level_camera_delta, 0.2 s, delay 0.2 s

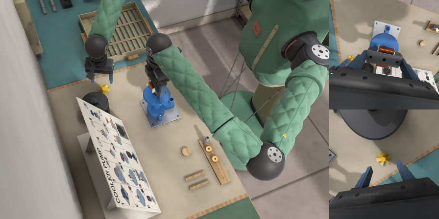R -210 1232 916, 0 100 0, -100 0 5, 68. L 23 1099 808, 0 100 0, 39 0 -92, 88. Base. Camera 1306, 4 85 53, 100 -5 0

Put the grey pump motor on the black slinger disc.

R500499500 L500508500500500500488 B500500500
